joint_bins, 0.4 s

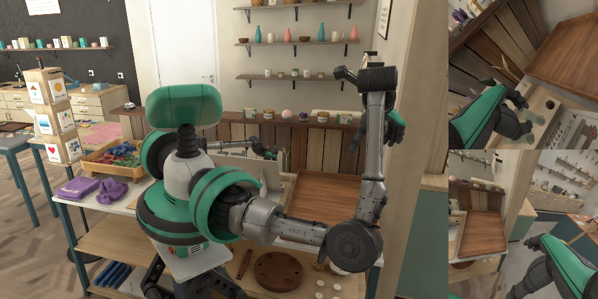R joints 87 69 -22 102 -86 114 -143, 362 -343 604, -1 26 -97, 100 0 -1, 96, tips 15 -12 123, 21 106 124, 4 106 125, -13 107 122, -28 104 102. L joints 64 43 -66 53 56 -46 26, 661 399 127, 1 0 -100, -98 -21 -1, 24, tips 15 -27 124, 23 -65 126, 7 -67 125, -10 -40 67, -21 -40 59. Torso joints 354. Base. Camera -322 -779 924, 47 79 -40, 85 -53 -5

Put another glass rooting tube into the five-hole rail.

128 128 128 128 128 128 128 255 128 128 128 128 128 128 128 128 128 128 128 128 128 128 128 128 128 128 128 128 128 128 52 128 129 127 128 128 128 128 133 128 128 128 128 128 128 128 128 128 128 128
